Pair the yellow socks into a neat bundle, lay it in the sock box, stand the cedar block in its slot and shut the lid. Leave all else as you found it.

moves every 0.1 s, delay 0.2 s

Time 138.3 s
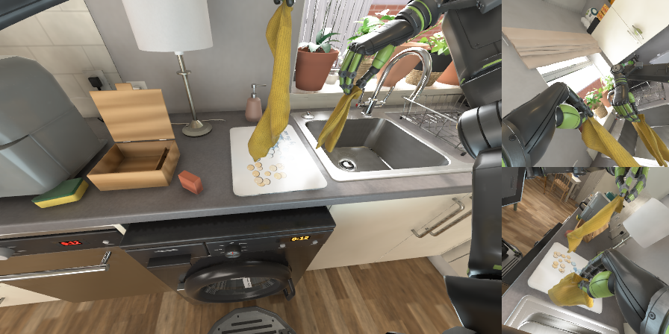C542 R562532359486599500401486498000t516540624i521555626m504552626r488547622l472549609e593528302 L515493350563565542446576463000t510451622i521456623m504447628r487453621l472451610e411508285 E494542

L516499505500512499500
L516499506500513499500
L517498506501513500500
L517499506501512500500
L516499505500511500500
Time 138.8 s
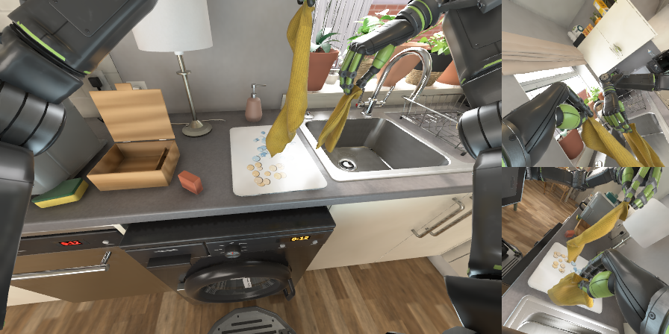C542 R562532359486599500401486498000t516540624i521555626m504552626r488547622l472549609e593528302 L525493353572564526440577477000t510451622i521456623m504447628r487453621l472451610e425521298 E494542

L509499502500507500500
L502499499
hold
hold
hold
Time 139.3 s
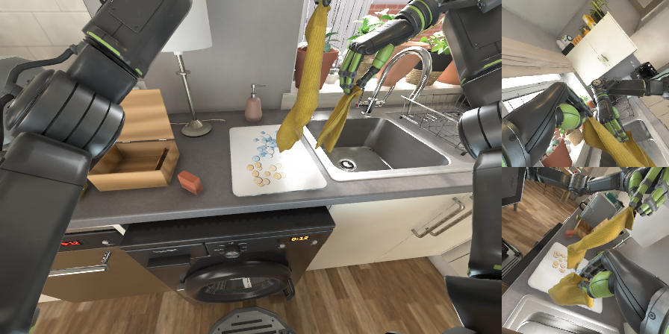C542 R561532359486599500401486498000t516540624i521555626m504552626r488547622l472549609e592528302 L532493355575565515437576487000t510451622i521456623m504447628r487453621l472451610e439523301 E494542

hold
hold
hold
hold
hold
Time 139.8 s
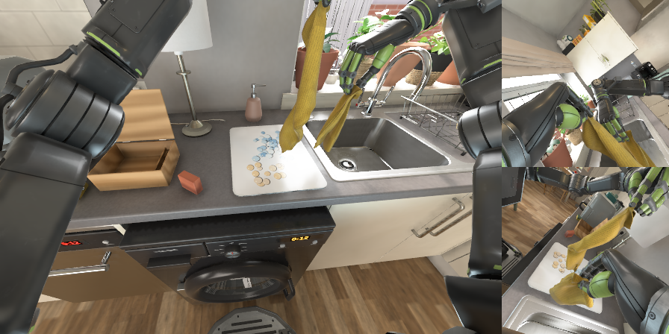C542 R561532359486599500401486498000t516540624i521555626m504552626r488547622l472549609e593528302 L532493355575564515437576487000t510451622i521456623m504447628r487453621l472451610e440523301 E494542

hold
hold
hold
hold
hold
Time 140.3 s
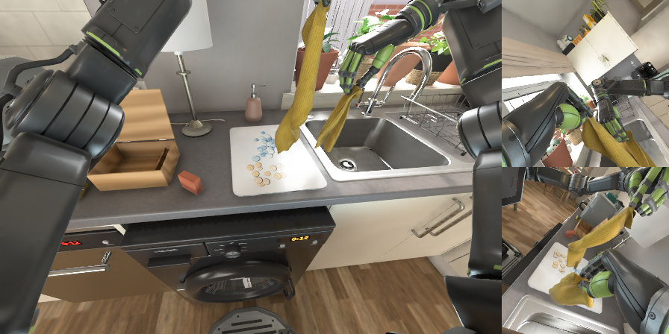C542 R561532359486599500401486498000t516540624i521555626m504552626r488547622l472549609e593528302 L532493355575564515437576487000t510451622i521456623m504447628r487453621l472451610e440523301 E494542

hold
hold
hold
hold
hold
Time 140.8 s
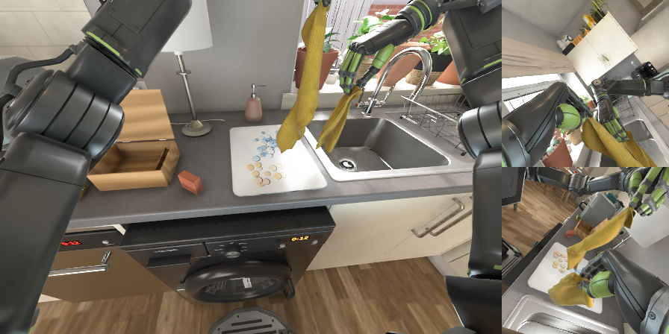C542 R561532359486599500401486498000t516540624i521555626m504552626r488547622l472549609e593528302 L532493355575564515437576487000t510451622i521456623m504447628r487453621l472451610e440523301 E494542

hold
hold
hold
hold
hold
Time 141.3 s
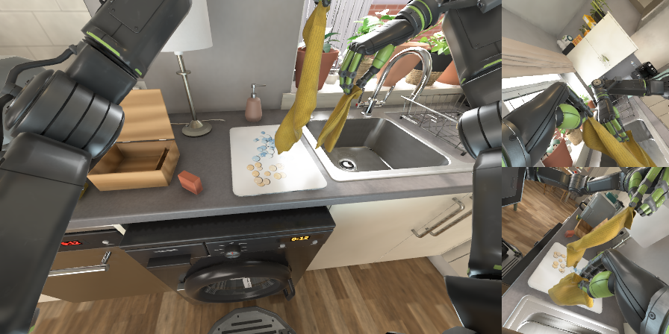C542 R561532359486599500401486498000t516540624i521555626m504552626r488547622l472549609e593528302 L532493355575564515437576487000t510451622i521456623m504447628r487453621l472451610e440523301 E494542

hold
hold
hold
hold
hold
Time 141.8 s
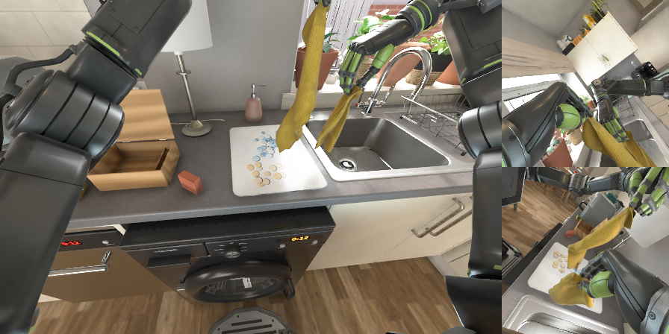C542 R561532359486599500401486498000t516540624i521555626m504552626r488547622l472549609e593528302 L532493355575564515437576487000t510451622i521456623m504447628r487453621l472451610e440523301 E494542

hold
hold
hold
hold
hold
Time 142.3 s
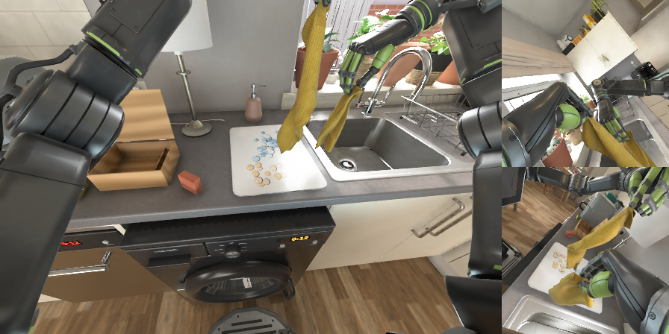C542 R561532359486599500401486498000t516540624i521555626m504552626r488547622l472549609e593528302 L532493355575564515437576487000t510451622i521456623m504447628r487453621l472451610e440523301 E494542

hold
hold
hold
hold
hold
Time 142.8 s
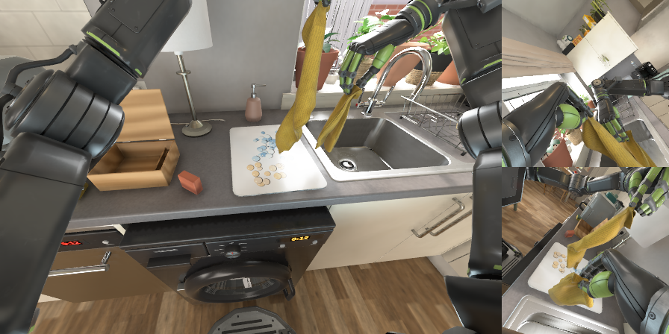C542 R561532359486599500401486498000t516540624i521555626m504552626r488547622l472549609e593528302 L532493355575564515437576487000t510451622i521456623m504447628r487453621l472451610e440523301 E494542

hold
hold
L509506507500501500500e515496499
L517514514e527500500
L511525509e508515505
L496534499e480526510
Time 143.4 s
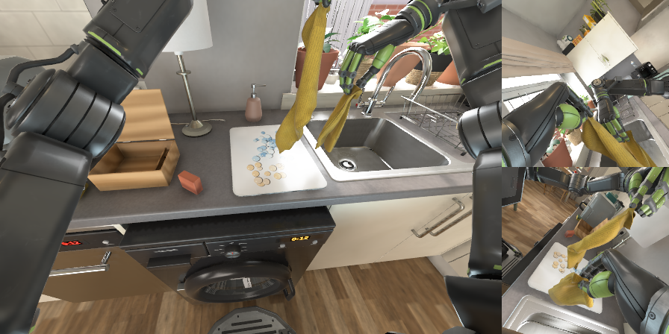C542 R561532359486599500401486498000t516540624i521555626m504552626r488547622l472549609e593528302 L533494357575564515437576487000t510451622i521456623m504447628r487453621l472451610e442523301 E494542

L479533494500500501500e464524507
L471527491499500503500
L470524489499500505500
L472524489499501505500
L470528489499501506500
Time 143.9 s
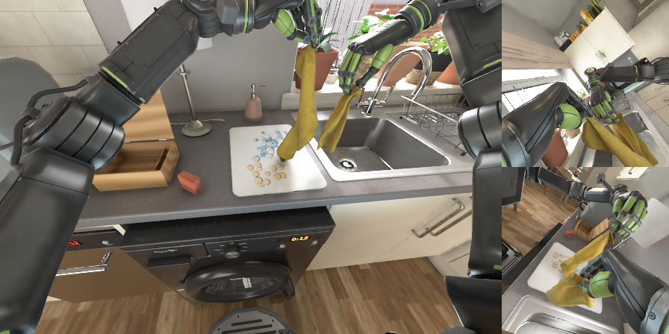C542 R561532359486599500401486498000t516540624i521555626m504552626r488547622l472549609e593528302 L530510358574566515435575487000t510451622i521456623m504447628r487453621l472451610e432532303 E494542

L466532490498500507500
L463533489498500507500e465513490
L462533489498501507500e467512488
L464530489498500508500
L466528491498499509500
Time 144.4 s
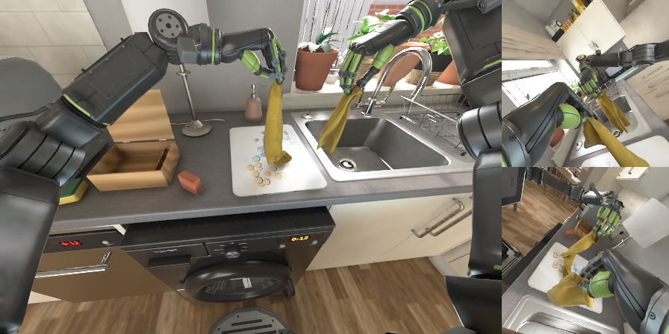C542 R562532359486599499401486498000t516540624i521555626m504552626r488547622l472549609e593528302 L513526353566574513427567485000t510451622i521456623m504447628r487453621l472451610e413540300 E494542

L467527493498498509500
L467526496498498509500
L469521502498496509500e484499489
L472517508498494508500e489493491
L473515510497493508500e492494493
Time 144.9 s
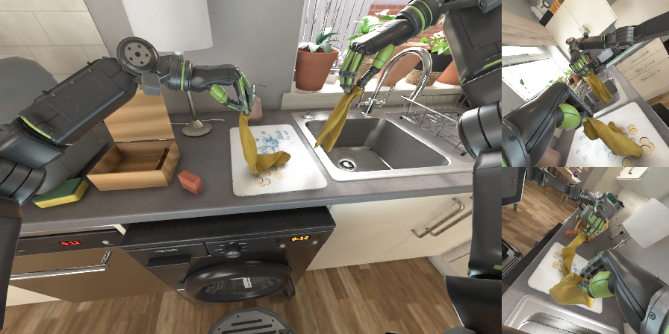C542 R562532359486599500401486498000t516540624i521555626m504552626r488547622l472549609e593528302 L494543349553584512418554481000t510451622i521456623m504447628r487453621l472451610e398544293 E494542

L474514510497494508500
L484507506499496505500
L494502502
hold
hold
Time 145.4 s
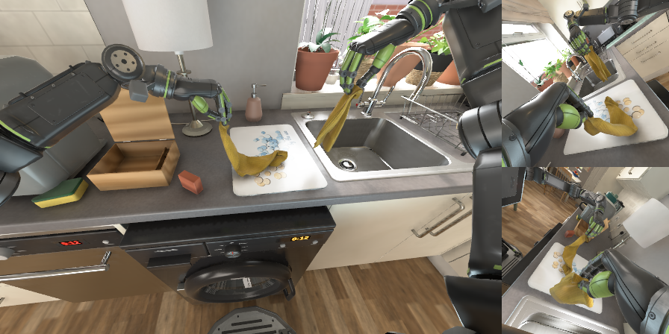C542 R562532359486599500401486498000t516540624i521555626m504552626r488547622l472549609e593528302 L481551354540591513414542470000t510451622i521456623m504447628r487453621l472451610e394542289 E494542

L500499498
hold
hold
hold
hold
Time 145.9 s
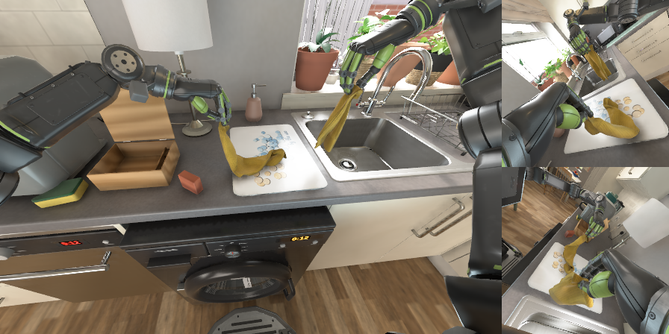C542 R562532359486599500401486498000t516540624i521555626m504552626r488547622l472549609e593528302 L481551354540591514414542470000t510451622i521456623m504447628r487453621l472451610e394542289 E494542

hold
hold
R507502495500503501500 L512486498501501496500
R514504492500506501500 L524473498502503492500
R520506491500508501500 L530468497503504491500
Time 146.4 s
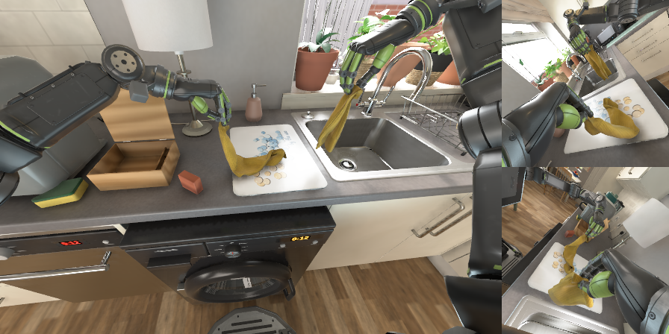C542 R562532359486599500401486498000t516540624i521555626m504552626r488547622l472549609e593528302 L481551354540591514414542470000t510451622i521456623m504447628r487453621l472451610e394542289 E494542

R519505491501508502500 L530469496503503491500
R518504492501508502500 L529470496503503490500e516495510
R517504491500508502500 L528470496503503490500
R517504492500508502500 L527470497503503490500
R518504492500508501500 L528471498503503490500
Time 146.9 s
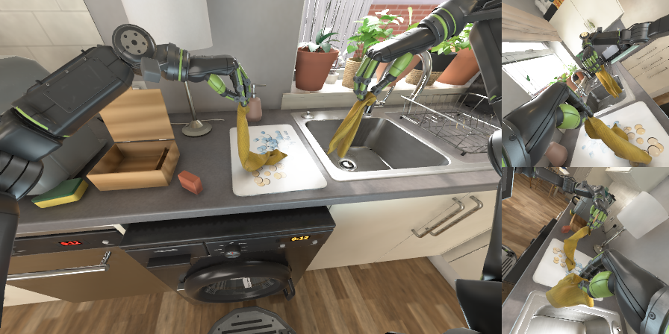C542 R571535355483599502402483511000t515540624i521555626m504552626r488547622l472549609e604534295 L496536353555582515421557477000t510451622i521456623m504447628r487453621l472451610e401540294 E494542

R518504491500507501500 L528472499503503491500
R518504491500507501500 L528473500503502492500
R518504492500508502500 L528473502502501492500e526493509
R517503493500508501500 L527472503502501491500e526492508
R510502495 L528473503502501491500
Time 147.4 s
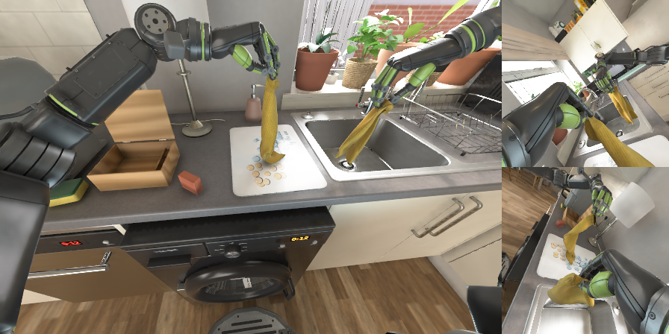C542 R581538351481598505405481525000t515540624i521555626m504553626r488547622l472549609e613539287 L512521353568572515430570485000t510451622i521456623m504447628r487453621l472451610e413539300 E494542

R502500497500501500500 L528471502502501492500
L528473503502501492500
R499498499 L527474504502500492500
L528481502501500494500
L529487499501500496500
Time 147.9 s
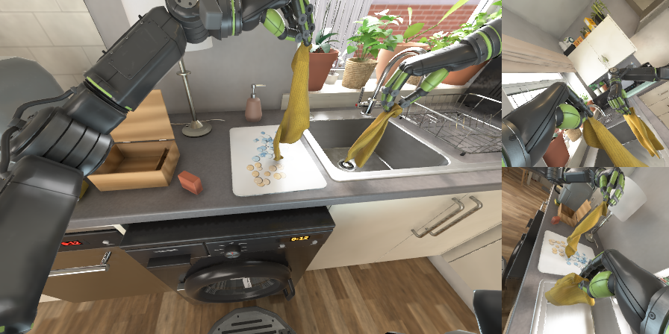C542 R585540350480598506407479532000t515540624i521555626m504553626r488547622l472549609e616541283 L528506355579560515441580488000t510451622i521456623m504447628r487453621l472451610e429535304 E494542

L529491498501500496500e528494500
L528491500501499496500e526490497
L529491500501499497500e528488495
L528491499501500497500e530488494
L518494498e521493495
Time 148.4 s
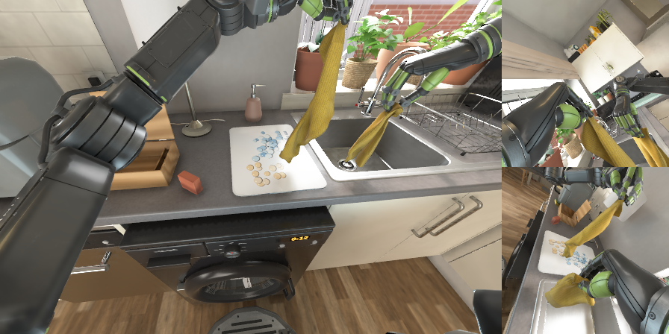C542 R585539350480598506407479531000t515540624i521555626m504553626r488547622l472549609e616541283 L545498356583553516448585490000t510451622i521456623m504447628r487453621l472451610e444531304 E494542

Le509498498
hold
hold
hold
hold
